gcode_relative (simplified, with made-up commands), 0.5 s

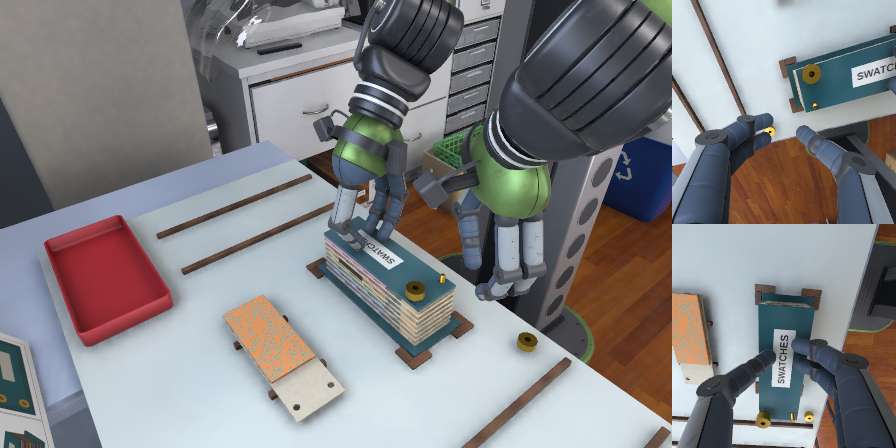R 461 117 95, 0 0 -100, -98 -18 0, 17, tips 0 -17 145, 12 16 146, -12 17 146. L 432 266 124, 0 1 -100, -35 -94 -1, 25, tips 0 22 145, 12 -20 147, -12 -21 146. Base. Camera 749 465 446, -46 -66 -60, -81 59 -3

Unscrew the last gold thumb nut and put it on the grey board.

T1 G91 G1 X0.0 Y0.0 Z0.0 A0.0 B0.0 C0.0 S18.5
T2 G91 G1 X36.6 Y-33.2 Z-1.8 A0.1 B0.2 C-13.9 S25.7
